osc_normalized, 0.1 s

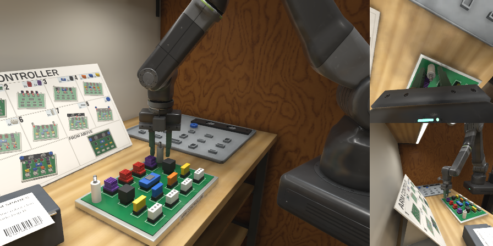R 473 243 52, 0 0 -100, -65 -76 0, 32. Base. Camera -105 638 375, 73 -61 -32, -63 -78 4

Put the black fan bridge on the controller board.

[0.000, -0.001, 0.028, 0.000, 0.000, 0.000, 0.42, 0.000, 0.000, 0.000]
